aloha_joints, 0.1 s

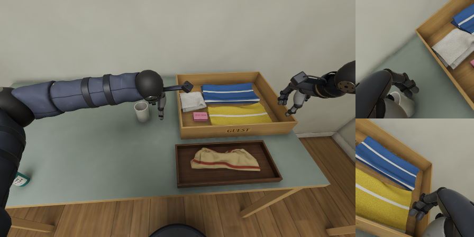R joints 81 80 -76 114 66 -67 45, 518 -387 194, 0 1 -100, 99 -12 0, 40, tips 15 20 124, 24 74 125, 7 75 125, -10 40 66, -21 39 59. L joints 84 30 -88 109 48 -86 84, 552 64 149, 0 0 -100, -100 -7 0, 61, tips 15 -9 125, 23 -84 126, 6 -85 126, -10 -41 66, -22 -39 59. Torso joints 708. Base. Head 0 49. Camera 128 0 577, 66 0 -75, 0 -100 0
[1.471, 0.522, -1.531, 1.895, 0.841, -1.504, 1.459, 0.63, 0.015, -0.009, 0.125, 0.023, -0.084, 0.126, 0.006, -0.085, 0.126, -0.010, -0.041, 0.066, -0.022, -0.039, 0.059, 1.413, 1.398, -1.329, 1.993, 1.152, -1.176, 0.778, 0.41, 0.015, 0.020, 0.124, 0.024, 0.074, 0.125, 0.007, 0.075, 0.125, -0.010, 0.040, 0.066, -0.021, 0.039, 0.059, 0.708, 0.000, 0.000, 0.000, -0.001, 0.850]

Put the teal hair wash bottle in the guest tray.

[1.483, 0.661, -1.539, 2.020, 0.852, -1.507, 1.463, 0.64, 0.015, -0.008, 0.125, 0.023, -0.084, 0.126, 0.006, -0.086, 0.126, -0.010, -0.041, 0.066, -0.021, -0.039, 0.059, 1.415, 1.398, -1.327, 1.994, 1.153, -1.180, 0.777, 0.42, 0.015, 0.020, 0.124, 0.024, 0.074, 0.125, 0.006, 0.074, 0.126, -0.010, 0.040, 0.066, -0.021, 0.039, 0.059, 0.707, 0.000, 0.000, 0.000, 0.000, 0.850]
